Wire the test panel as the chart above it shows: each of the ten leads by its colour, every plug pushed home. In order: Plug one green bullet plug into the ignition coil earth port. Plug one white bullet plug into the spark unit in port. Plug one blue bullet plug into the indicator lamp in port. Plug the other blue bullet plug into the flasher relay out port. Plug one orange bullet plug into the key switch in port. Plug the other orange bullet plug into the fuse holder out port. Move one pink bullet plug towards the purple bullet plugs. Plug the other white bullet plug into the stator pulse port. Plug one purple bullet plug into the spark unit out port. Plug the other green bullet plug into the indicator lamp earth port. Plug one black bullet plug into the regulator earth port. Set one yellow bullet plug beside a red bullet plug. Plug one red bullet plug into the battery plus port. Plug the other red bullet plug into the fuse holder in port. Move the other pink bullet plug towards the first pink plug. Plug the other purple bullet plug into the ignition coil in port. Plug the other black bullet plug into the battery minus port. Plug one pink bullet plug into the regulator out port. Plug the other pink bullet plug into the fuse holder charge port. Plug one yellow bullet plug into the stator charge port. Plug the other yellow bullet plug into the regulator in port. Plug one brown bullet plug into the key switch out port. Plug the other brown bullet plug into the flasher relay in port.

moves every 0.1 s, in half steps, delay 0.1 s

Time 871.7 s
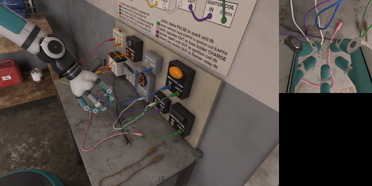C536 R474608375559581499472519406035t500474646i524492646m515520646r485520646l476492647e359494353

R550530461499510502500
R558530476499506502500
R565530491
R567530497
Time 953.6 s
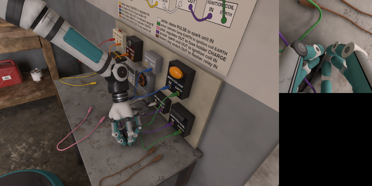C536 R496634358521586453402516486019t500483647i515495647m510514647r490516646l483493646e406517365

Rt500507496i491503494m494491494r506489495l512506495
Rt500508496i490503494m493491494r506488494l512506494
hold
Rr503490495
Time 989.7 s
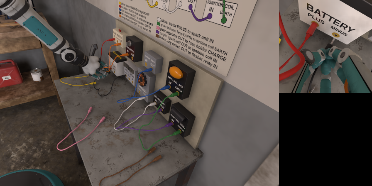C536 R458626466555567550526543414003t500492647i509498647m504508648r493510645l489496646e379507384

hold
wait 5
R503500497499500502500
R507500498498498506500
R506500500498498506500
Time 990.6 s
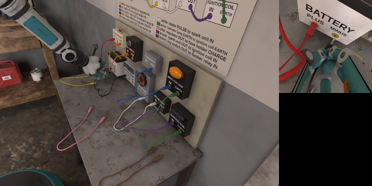C536 R458626466555567550526543414003t500492647i509498647m504508648r493510645l489496646e379507384

R506500500498498506500
R506500500496498505500
R506500500497498503500
R503500499499498502500
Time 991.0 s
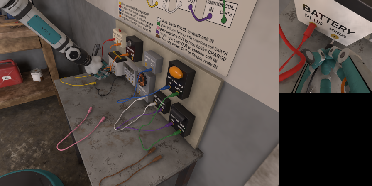C536 R460626467551571549526542413003t500492647i509498647m504508648r493510645l489496646e380508385

hold
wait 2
R500498500
hold
R502498501
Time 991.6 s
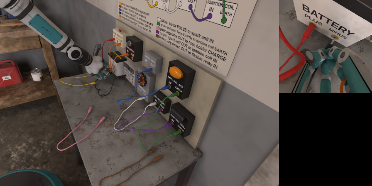C536 R460627467550571549526542413003t500492647i509498647m504508648r493510645l489496646e381508385

hold
R503498499
R503498499
hold
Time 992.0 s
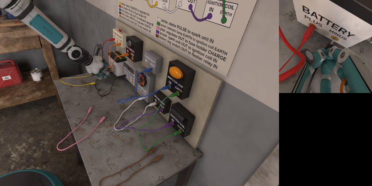C536 R461627467550571549526542413003t500492647i509498647m504508648r493510645l489496646e381508385

R503498499
hold
R502500501
hold
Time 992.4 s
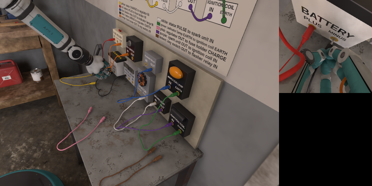C536 R461627467550571549526542413003t500492647i509498647m504508648r493510645l489496646e381508385

R503498499
hold
hold
hold
R503496499
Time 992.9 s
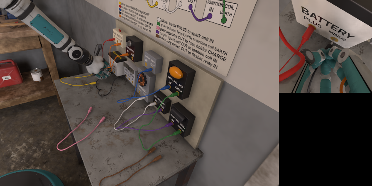C536 R461627467550571549526542413003t500492647i509498647m504508648r493510646l489496646e381508385

hold
R504496499
hold
R504496501
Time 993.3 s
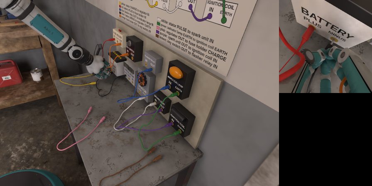C536 R461627468549572549526542413003t500492647i509498647m504508648r493510646l489496646e381508385

R504496501
R506496500
hold
hold
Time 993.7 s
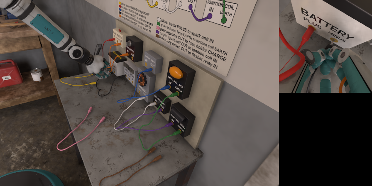C536 R461627468549572549526542413004t500492647i509499647m503508648r492510646l488496646e382508385

hold
R503496499
hold
hold
R501498498
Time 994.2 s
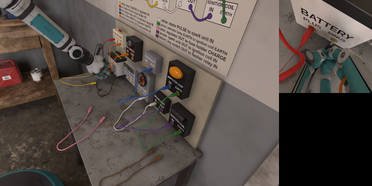C536 R461627468549572549526542413003t500492647i509499647m503508648r492510646l489496646e382508385

hold
R499496496
hold
R501498498
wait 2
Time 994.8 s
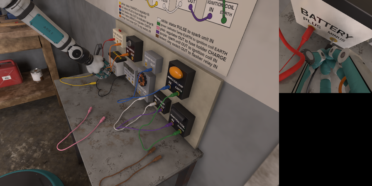C536 R461626467550571549526542413003t500492647i509499647m503508648r493510646l489496646e381508385

R499498497
R499498496
R499498496
R498498495
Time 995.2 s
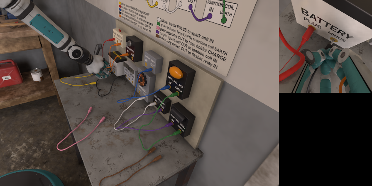C536 R461626467550571549526542413003t500492647i509499647m503508648r493510646l489496646e381508385

hold
hold
hold
R500498500
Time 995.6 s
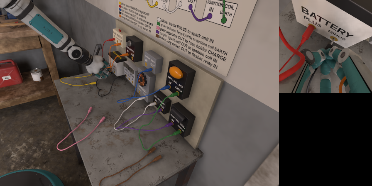C536 R461626467550571549526542413003t500492647i509498647m504508648r493510645l489496646e381508385

Rt500508495i490502494m495489493r505494496l508503496
R500498500
hold
R501498498i489502494m494489493r505493496
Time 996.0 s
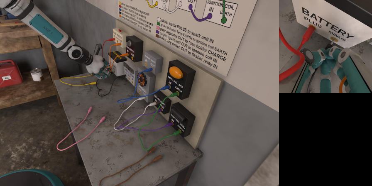C536 R461626468550571549526542413004t500492647i509498647m504508648r493510646l489496646e381508385

Rt500509495i488503493m493488492r506492495l509503495
Rt500510494i487503492m492487491r507491494l511504494
Rt500511494i486503492m492486490r507490494l511504493
hold
hold
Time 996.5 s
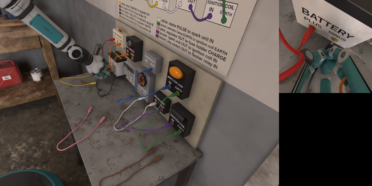C536 R461626467550571549526542413003t500492647i509498647m504508648r493510646l489496646e381508385

R501496498
hold
R503494499
hold
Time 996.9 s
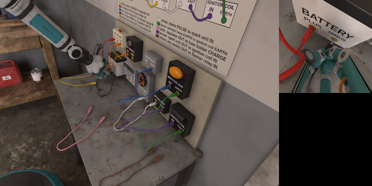C536 R461626467550571549526542413003t500492647i509498647m504508648r493510646l489496646e381508385

hold
R503496499
hold
R504496499
hold
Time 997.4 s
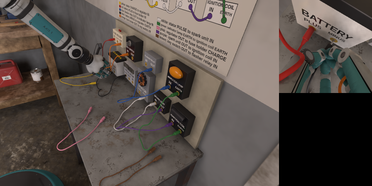C536 R461626468549572549526542413003t500492647i509498647m504508648r493510646l489496646e381508385

R504496499
hold
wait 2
R505496498
R507496498
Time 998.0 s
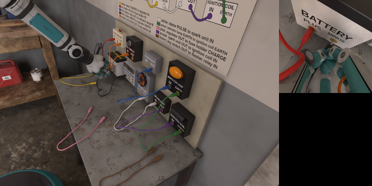C536 R461626468549572549526542413003t500492647i509498647m504508648r492510646l489496646e381508385

hold
R508496501
hold
R508496501
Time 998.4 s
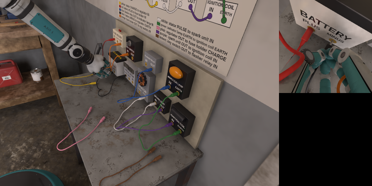C536 R462626468549572549526542413003t500493647i509498647m503508648r492510646l488496646e381508385

R508496501
hold
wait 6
R509496499
R511494500
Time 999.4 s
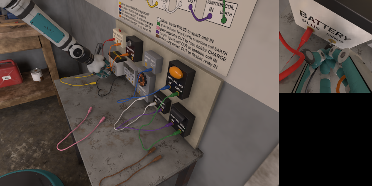C536 R462626468549572549526542413003t500493647i509498647m503508648r492510646l488496646e382508385

R511494500
R513494500
hold
R509496503
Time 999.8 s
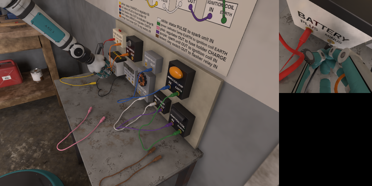C536 R463625468549572549526542413003t500493647i509499647m503508648r492510646l488496646e382508385

hold
R508496501
Rt500510494
hold
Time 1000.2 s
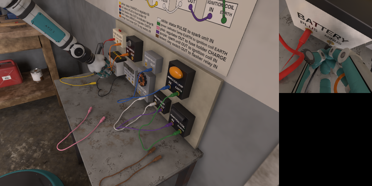C536 R463625468549572549526542413003t500493647i509499647m503508648r492510646l488496646e382508385

hold
R506498500
R503498499m493487491
Rt500505496i491501494m496491493r505494495l508503495
R501498498t500496498i500498497m502500497r501499498l501501498
R499500497504502495500t500491499i507496499m506505499r498504500l496499500
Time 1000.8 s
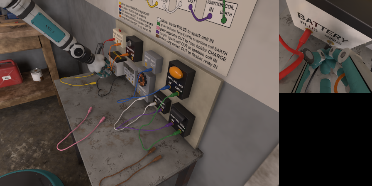C536 R463625468549572549526542413004t500492647i509498647m504508647r492510646l488496646e382508385

R499502497506504489500t500492500i507497500m506506500l495499501
R497506497507504488500r498503501
R497506497507504488500r498502501l496500501
R497504497509504488500
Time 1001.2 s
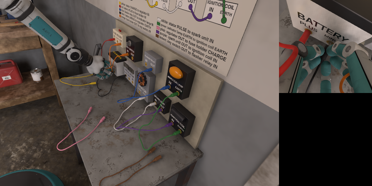C536 R463626468556566551527544414018t500483647i516495646m510514647r491514646l484494646e381509386

R497504497509504488500
R497504497507502488500l501500500
R497504497506502489500l501500500
R497500497505502493500
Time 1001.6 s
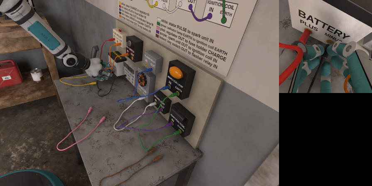C536 R462627468562558553529545416019t500483647i517495646m510514647r490514647l483495647e382510388

hold
hold
Rt500502500i499500500m499498500r501499500l502500500
Rt500505500i496501500m497495500r503496500l505501500
Rt500505500
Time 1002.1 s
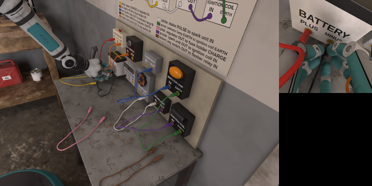C536 R462627468564556553530546416019t500483647i517495646m510514647r490514647l483495647e382510388

Rt500505500i495502500m496495499r503496500l505502500
Rt500505500i495502500m496495500r503495500l505502500
Rt500500499i495502500m498497500r500499500l501501500
Ri494502499m499499499
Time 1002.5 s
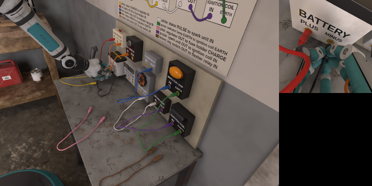C536 R462627468564556553530546416009t500488647i512496647m507510648r492511648l487496648e382510388

Rt500500499i493502500
Rt500506498i494502496m495493496r505493496l508503496
Rt500509496i490503492m493488493r509489493l513504493
R500500500t500510495i488504490m491486491r510487491l516505491
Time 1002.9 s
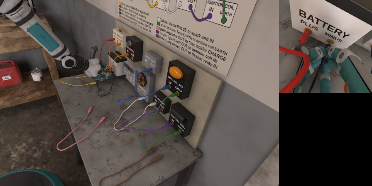C536 R462627468564556553530546416009t500488647i510497649m506510647r491511648l486496648e382510388

Rt500507497i491503494m493490494r507490494l512504494
Ri490503494r507490494l512505493
Rt500509496i488504493m492488492r508489493l513506492
R503498499t500510495i487504492m491487491r509488492l515506491
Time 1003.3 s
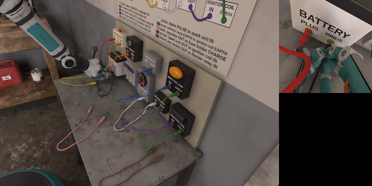C536 R462627468564556553530546416006t500489647i510497647m505508647r493510647l488495648e382510388

R506498500499502502500
R508498503r508487491
R508498503
R510498502
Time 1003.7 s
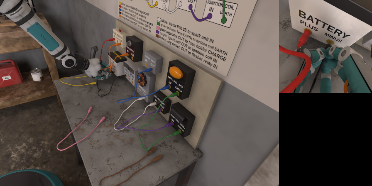C536 R462627468564556552528546416006t500490647i510497647m505508647r493510647l488495648e382510388

R514498503
R513498505
R514498507
R514498507
